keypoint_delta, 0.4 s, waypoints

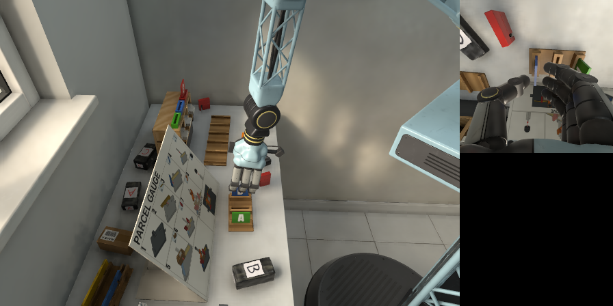R 34 742 693, -17 98 0, 0 0 -100, 24, tips 0 -25 175, 30 22 178, 0 22 178, -30 23 178. Base. Camera 840, 0 67 74, 100 0 0

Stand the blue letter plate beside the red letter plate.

R500529499500501505500501496t500500500i500500500m500501500r500500500 B500500500
